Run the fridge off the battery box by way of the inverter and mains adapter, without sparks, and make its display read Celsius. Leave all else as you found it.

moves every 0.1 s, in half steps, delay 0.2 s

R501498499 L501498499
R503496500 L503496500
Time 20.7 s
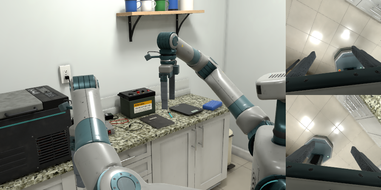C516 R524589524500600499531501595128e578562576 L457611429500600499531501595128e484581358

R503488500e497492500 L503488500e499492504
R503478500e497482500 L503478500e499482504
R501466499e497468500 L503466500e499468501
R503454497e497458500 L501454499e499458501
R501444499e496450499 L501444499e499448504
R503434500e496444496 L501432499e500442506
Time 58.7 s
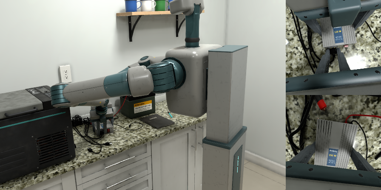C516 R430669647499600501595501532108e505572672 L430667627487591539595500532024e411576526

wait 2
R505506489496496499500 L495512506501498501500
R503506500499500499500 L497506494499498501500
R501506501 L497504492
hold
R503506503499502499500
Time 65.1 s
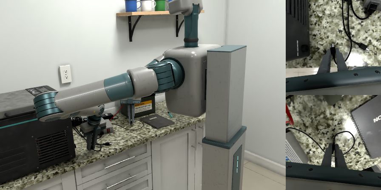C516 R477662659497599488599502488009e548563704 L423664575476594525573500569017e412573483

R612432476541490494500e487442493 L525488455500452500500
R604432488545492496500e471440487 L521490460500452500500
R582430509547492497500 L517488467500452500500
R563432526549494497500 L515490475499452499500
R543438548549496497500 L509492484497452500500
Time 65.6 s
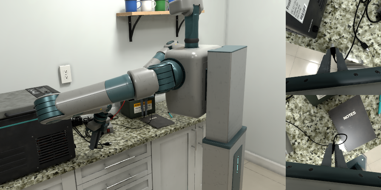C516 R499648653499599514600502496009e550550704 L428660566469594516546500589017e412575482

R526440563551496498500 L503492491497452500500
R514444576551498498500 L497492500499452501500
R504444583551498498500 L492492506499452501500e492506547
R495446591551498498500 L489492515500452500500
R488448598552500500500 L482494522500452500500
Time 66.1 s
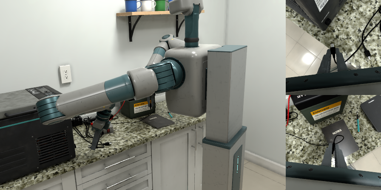C516 R508635662499589546600501500009e542540700 L429659563466594504514501599017e412578488

R481450603551500501500e474474481 L477496528500452500500
R477452604551500501500 L471496533501452501500
R475450603551498501500 L470498535501452501500
R475448603551498501500 L469500536501452501500
R475446603551500501500 L463500534499452501500
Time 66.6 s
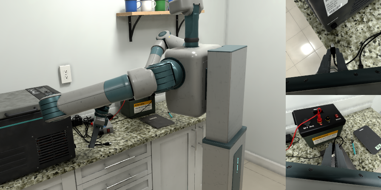C516 R505625681499568574600501500009e537535696 L425658567467594492480501598017e410580498

R474448604551500501500 L459498530500454503500
R472452603550500500500 L450498516501460501500
R472460600550498500500 L445500500501466501500
R476486584541498500500 L454500493
R482514563533498500500
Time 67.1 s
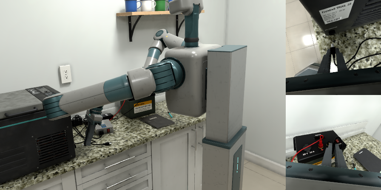C516 R500616703499539592600500501009e533533694 L418658574471594481449501586017e410581506

R490524537
R496520519510500501500
L501498499500498500500
hold
hold
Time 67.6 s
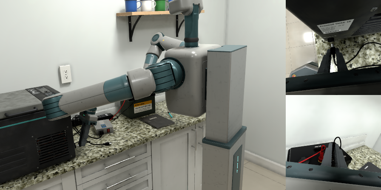C516 R496616715499518598600500501009e528538692 L412659573473594479441501581017e410581505

hold
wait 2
R499502499501498499500 L500494497
R497504500 L500492494
R496504499 L497488492
R499502499 L497490492
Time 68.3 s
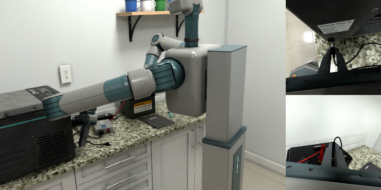C516 R496617715499518598600500501009e528539692 L412659573473594479441501581017e410581505

R499508499 L498492493
R500514500
R501514499 L501496499
hold
hold
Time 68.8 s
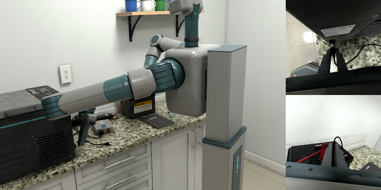C516 R495618715498517599600500502009e527540692 L411657572473594479441501581017e410580504

hold
hold
R503504500494500500500 L501500501
R504498501493500499500 L500500503
R506496503
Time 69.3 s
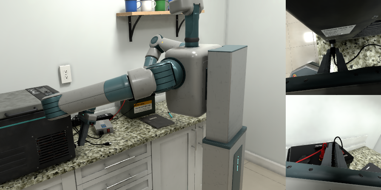C516 R495618715498515599600500502009e526541691 L411657571473594479441501581017e410580504

R507496501 L500498500
L500496497
R506498500 L497496494
R503500500 L496498493
R503504500 L494498492
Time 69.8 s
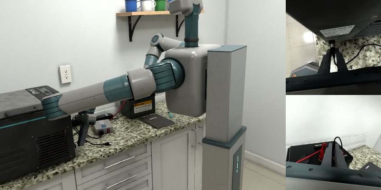C516 R496618715498518598600499502009e528539692 L410657572473594479441501581017e410580504

R503508500 L493498490
R503508500 L491498492
R501506499
hold
hold
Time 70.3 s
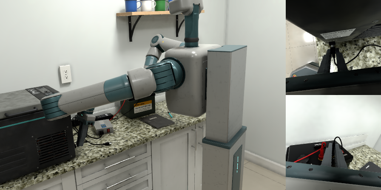C516 R496619716498518598600499502009e528540692 L409657571473594480441501581017e410580502

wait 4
R501496499
hold
hold
R500504497 L490498490
R498512496 L482498484
R500518494 L478498479
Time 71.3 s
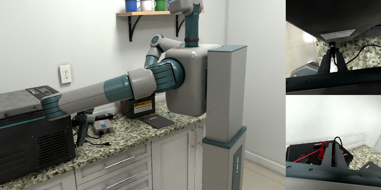C516 R496620716498518598600499502009e527540692 L409657571474594480441501581017e410580502

R500518494 L475498477
L478496479
R500510497497500500500
hold
hold
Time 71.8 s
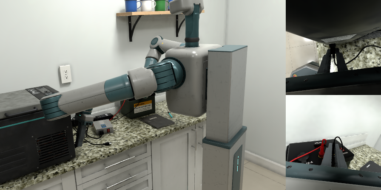C516 R496622715498517598600500502009e526543692 L408657570475595481442501581017e410579500

R501506499 L481502482
R501502499497500500514 L481504482
R501502499497500500506
L481506479
hold
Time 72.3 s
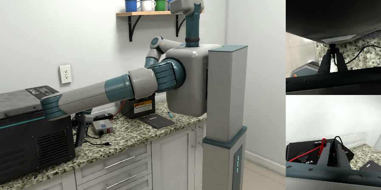C516 R496623715498518598600500502020e526543692 L408657570475595481441501581017e410579499

R500496494
R499492483496500499496
R500488467491500497500
R501482455483500498500
R500478450474500498500
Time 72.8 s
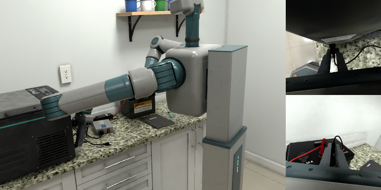C516 R496622715498520598600500502015e526543692 L408657570475595481441501581017e410579499

R500474453467502500500
R499474455465502500500
R498478468475500501504
hold
R498494490496500499497
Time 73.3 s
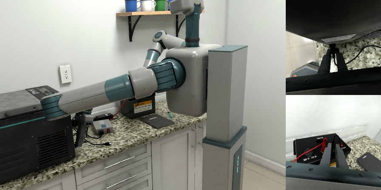C516 R496618706498538592600500502016e531535693 L408657570475595481442501581017e410579499

hold
hold
hold
hold
hold
hold
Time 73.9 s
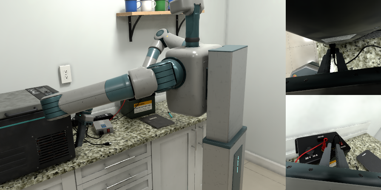C516 R496617705498542591600500502016e533532694 L408657570475595481442501581017e410579499

hold
R496496493
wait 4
L490500488
L497494494496498504521
L500494494
L500494494
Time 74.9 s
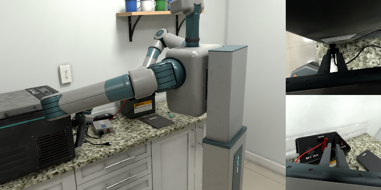C516 R496617704498542591600500502016e533532694 L408657570474595481441501581017e410579499

hold
R508496497497498500484 L507488504
R526482486486492500500 L516452509
R547466473473486499500 L523408511e491456519
R563458465465482497500 L528372502499500501500e483408512
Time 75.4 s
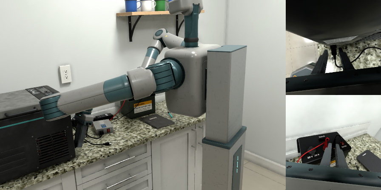C516 R495617704498542591600500502000e533532694 L408657569473594479441501581038e410579500

R568458462460478496500 L528356491499500501462e485376508
R563466468459478494500e660460543 L528352479499500501500e489360498
R554472477457478493500e674488545 L526354472499500501500e498360490
R546482489459478491500e681520544 L527356471e505358489
R537490502459478491500e675538535 L527354471497498500500e514356485
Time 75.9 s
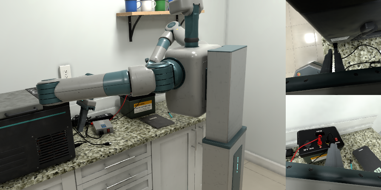C516 R506610698489561578599500515000e556520700 L412634569472594479441500581000e408562502

R525504518460478490500e661556527 L525352474497498500500e519358485
R512516534460476490500e641564519 L522350474496498502500e531358482
R500530552460476487500e612562512 L520350472e539358479
R489540567460476487500e581550507 L517350473e547362473
R480548580464478486500 L509348478497500500500e553366476
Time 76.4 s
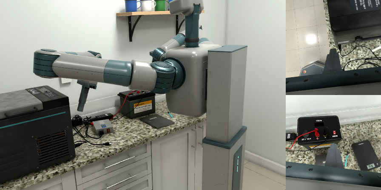C516 R513609699483582555595499530000e590527707 L417605564471593478441500581000e410533498

R473552584468480487500 L497352489e559372484
R469546583477486492500 L466366510497500503500e552392503
R469538575486490495500 L433386531e538426524
R472528559 L403420551497500503500e514464549
R476522546 L385454565497500503500e497492568
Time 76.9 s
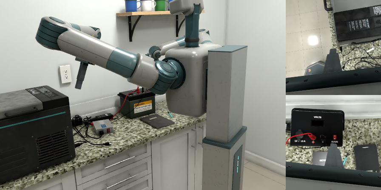C516 R509618714486594530590500543000e600535708 L417575561470593477441501581000e421506493

R480520533 L375484572e487508581
R485520525 L374500576499500504500
R492520514 L374508576
R497520506 L375510578500500506500
R500514500 L375512578500500506500
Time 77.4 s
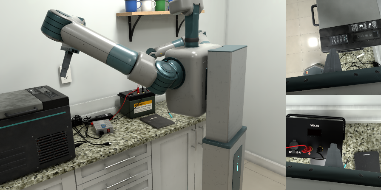C516 R504624725486595527589500545000e595537709 L395565574470592475441502580000e422502505

R501504496 L375516578
R508482483 L374522579499502507500
R513462474 L380532579
R512458476 L404548564
L435558543
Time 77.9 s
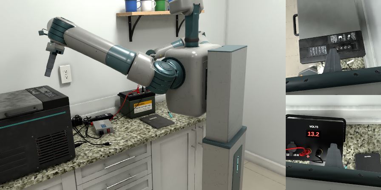C516 R504626725486595527589500545000e595538709 L370567591469591475440502580000e420509527

L465550522
hold
hold
hold
hold
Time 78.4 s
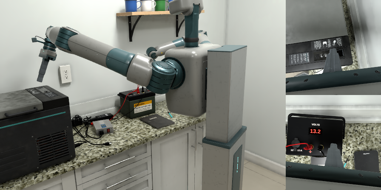C516 R505621723486595527589500545000e597536709 L357576600467591474441501580000e420518542

L500500497500500500500
hold
hold
hold
hold
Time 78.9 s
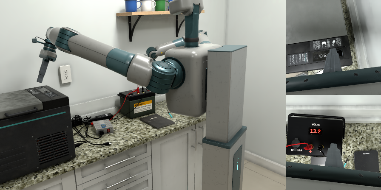C516 R505621723486595527589500545000e597536709 L357577601466591474441501581000e420519542

hold
R504496498 L501498493
hold
L501498493
hold
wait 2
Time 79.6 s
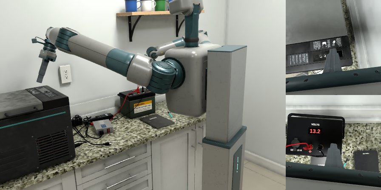C516 R505621723486595527589500545000e597536709 L357577600466591474441501581000e420519541

R504456484
R502416469499500499500
R484390444496502499500e480446489
R465392423493502496500e449436488
R444412404490504493500e419434487
R431432392490504493500e399440485
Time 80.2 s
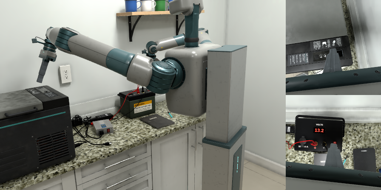C516 R504609718486595526589501545000e598533708 L357577600466591474441501581000e420519541

R427454382487504493500e390448482
R425466375489504495500
R424476374489504495500
R421482374489504495500
R419490375489504495500e377474464
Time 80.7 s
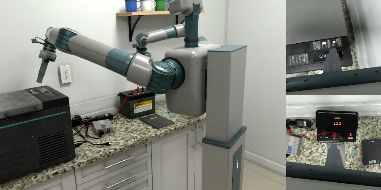C516 R490598696491598519591500542000e580520705 L356577600466591474441501581000e420519541

R419496375487502496500e377478459 Le505500513
R419498375487502496500
R421500374487502496500
R425504378487504496500
R427512379487504496500e387508449
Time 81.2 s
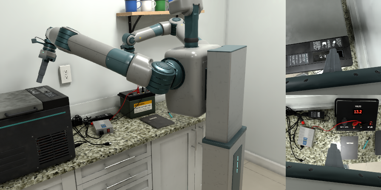C516 R473596671495599512592500540000e556514698 L356577600466591474441501581000e420518541

R431526383487504496500e391514447
R433542385487504496500
R437566392487504496500
R443586403486504495500
R452604417486504495500
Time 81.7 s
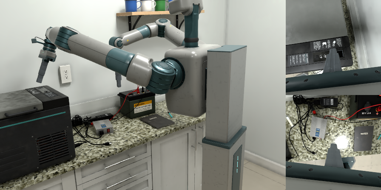C516 R458601648499600503593500538000e533515688 L356577600466591474441501581000e420518541

R459614429486504498500e428582471
R470626442487504499500e441586478
R477634451489504498500
R483636457489504498500
R482636461489504498500
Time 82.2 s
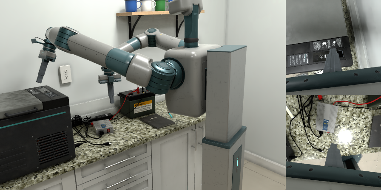C516 R448623632502600494594500535000e516529680 L356577600466591474441501581000e420518541

R482634467489504498500
R484628474490502499500
R487614488493502499500e475586480
R489596498e482572484 Le500508511
R493562504
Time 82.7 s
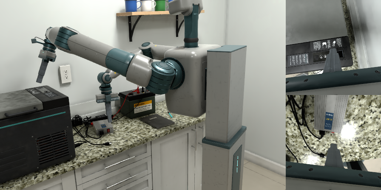C516 R444651625505599486595500533000e508550677 L356577600466591474441501581000e420518541

R497532503
hold
hold
hold
hold
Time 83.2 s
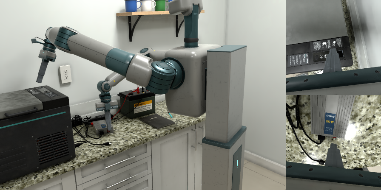C516 R443661626505599485595500532000e506559675 L356577600466591475441501581000e420518541

hold
hold
R503498503
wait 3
R500522506
R498544511499500501500
R499544513
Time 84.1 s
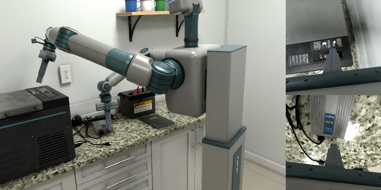C516 R443661626505599485595500532000e506559675 L356577600466591474441501581000e420518541

R499524510
R499502510
R498488511
R496482516
R495480517
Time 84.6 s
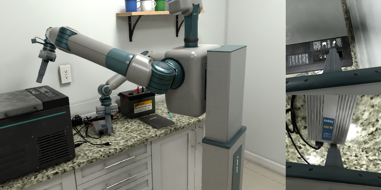C516 R442667628504599484595501532000e506563675 L356577600466591474441501581000e420518541

hold
R499486504
R496468477
R494448456
R494450453
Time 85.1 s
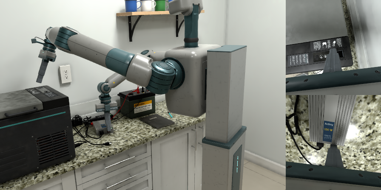C516 R441664630504599484595501532000e507562676 L356577600466591474441501581000e420518541

R499468469
hold
hold
hold
hold
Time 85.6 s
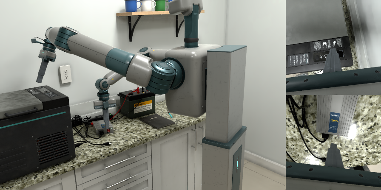C516 R440658624504599485595501532000e505558674 L356577600466591475441501581000e420518541

R516458501506498503500 L504522501500498500500
R528420502514496505540e510422507 L503544503
R547390503524492509540 L503554503499496501500
R565384501529490510540 L501542501
R581388499533488512540 L503524500
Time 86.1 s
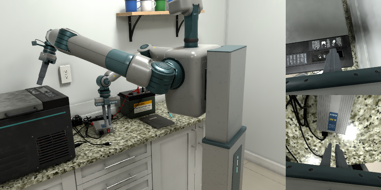C516 R442651624503599489594501533028e506553674 L356581600467591474440501580000e420519542

R593396500536488514500
R605412499537486516500
R615430498537486516500
R623452497537486516500
R622468496534488516500
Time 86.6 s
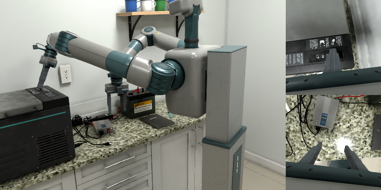C516 R459630624492599513591502542080e511527674 L356585601466590473439500579000e419522542

R589482496523492511500e493456469
R549492497
R520498499506498500500
hold
hold
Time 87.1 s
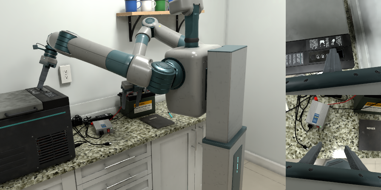C516 R477624623482594529588502548080e513513669 L356585601466590473439500579000e419522542

hold
hold
hold
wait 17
L506502497500502497500
L511488488493502493500
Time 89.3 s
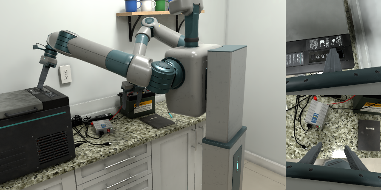C516 R477625623483594530588501548080e512513668 L356585601466590473439500579000e419522542

L519472480485500486500
L527466468477500481500
L530468465472500480500
L526480472478500482500
hold
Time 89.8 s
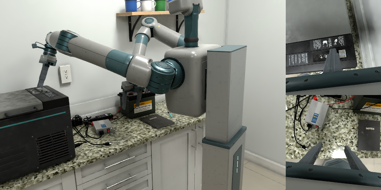C516 R477625623483594530588501548080e512513668 L358582598471590468440509579000e420521545

hold
L504498496
hold
hold
hold
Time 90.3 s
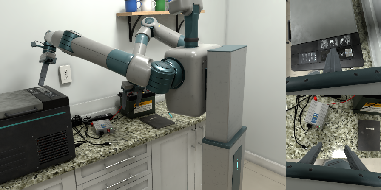C516 R477625623483594530588501548080e512513668 L360580595478589459441521578000e422522549

hold
hold
L504498501
hold
hold
L506498500
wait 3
L503510500499500501500
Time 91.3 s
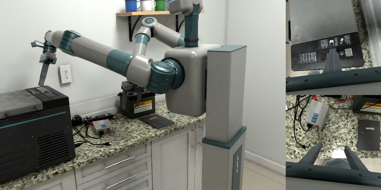C516 R477625623483594530588501548080e512513668 L361580595478589459441521578000e422522550

L503522500
L503526500
L501522499
L503516497
L504512498
